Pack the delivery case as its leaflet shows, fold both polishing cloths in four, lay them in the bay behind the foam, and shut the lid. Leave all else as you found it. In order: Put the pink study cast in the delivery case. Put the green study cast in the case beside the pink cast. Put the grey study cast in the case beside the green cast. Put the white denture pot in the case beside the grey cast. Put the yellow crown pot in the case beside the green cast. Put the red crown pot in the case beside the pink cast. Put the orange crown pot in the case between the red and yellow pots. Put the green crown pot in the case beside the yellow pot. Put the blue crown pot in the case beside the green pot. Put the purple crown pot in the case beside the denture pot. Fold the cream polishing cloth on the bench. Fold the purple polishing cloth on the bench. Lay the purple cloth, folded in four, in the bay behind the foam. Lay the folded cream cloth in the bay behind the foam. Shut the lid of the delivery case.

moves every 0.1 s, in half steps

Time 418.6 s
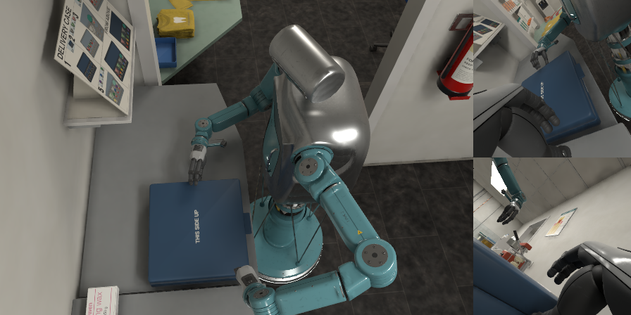C557 R475845443493556418483418445056t515511624i521583625m504582625e539833533 L518814337500600500542500409031t515476624i521430625m504430625e589744332

R499482525t500489500i500511500m500511500 L501494498t500511500i500489500m500488500
R500472540t500484500i500514500m500516500 L503490497t500516500i500484500m500484500
R498466549t500484499i500514500m500517500 L505490494t500518500i500483500m500483500
R499464552501502502500t500487499i500510500m500514500 L505488494t500518500i500482500m500482500
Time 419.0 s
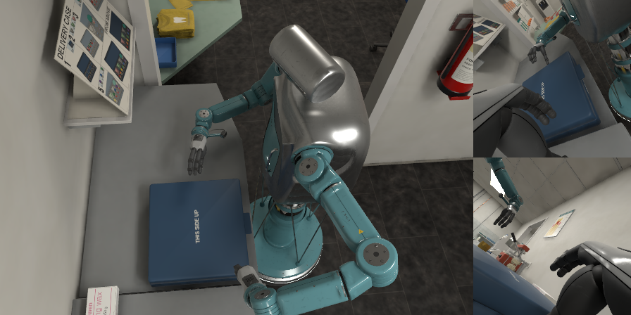C557 R475839452492557418483418445092t515493624i521600625m504601626e540831540 L519812336500600500542500409068t515495624i521411626m504411626e590743333

R500462554502502501500t500492499i500506500e506484555 L505488494t501517500i500484500m500482500
R502462554509506501500i500504499 L505488494t501515499i500489500m500485500
R501464552513508500500 L505488494i500493498
R501464550515510502500 L502488493t500504499
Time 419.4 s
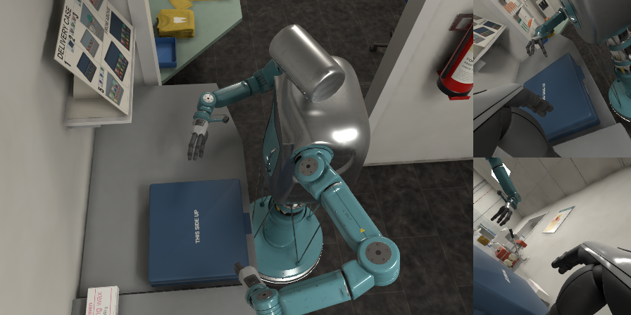C557 R475831463488562423481422440096t515488623i521605625m504607626e541827552 L519809335500600500542500409096t516511623i521398625m504394626e591743333

R501464550518512503500 L502488493
R500466548520514502500 L505488494
R501470544520514502500 L505490494
R501478531516512504500 L503492495
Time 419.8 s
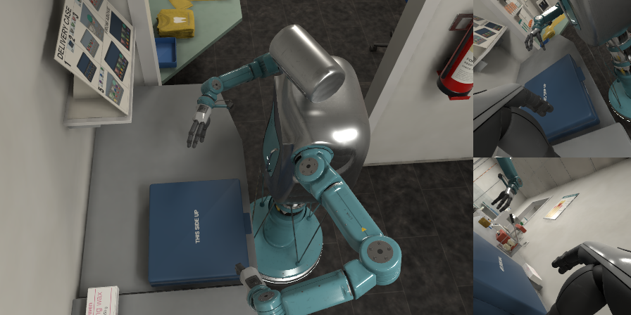C557 R475825473479572434476431432096t515488623i521605624m504607626e542820566 L520807334500600500542500409096t515512623i521399626m504394626e591742333

R500486521509508503500 L503494497
R501492510504504501500
hold
hold
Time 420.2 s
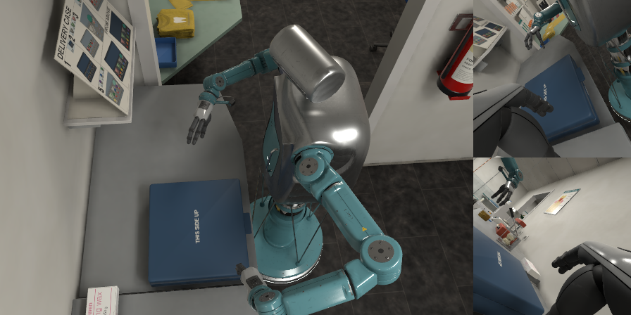C557 R475824475477574437475433430096t515488623i521605624m504607626e542817569 L521806334500600500542500409096t515512623i521399626m504394626e592742334

hold
hold
hold
hold
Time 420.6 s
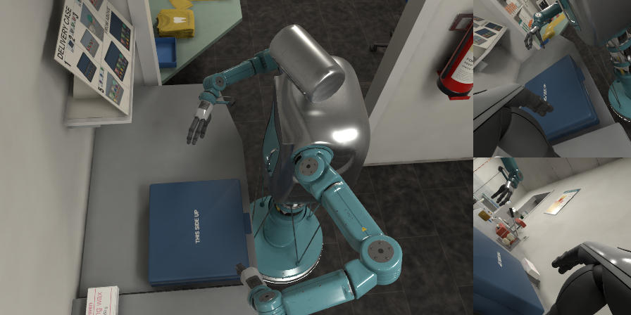C557 R475824475477574437475433430096t515488623i521605624m504607626e542817569 L521806334500600500542500409096t515512623i521399626m504394626e592742334

hold
hold
hold
hold
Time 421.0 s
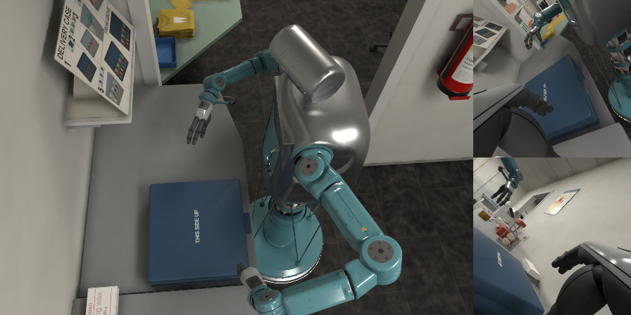C557 R475824475477574437475433430096t515488623i521605624m504607626e542817569 L520806334500600500542500409096t515512623i521399626m504394626e592742334

done
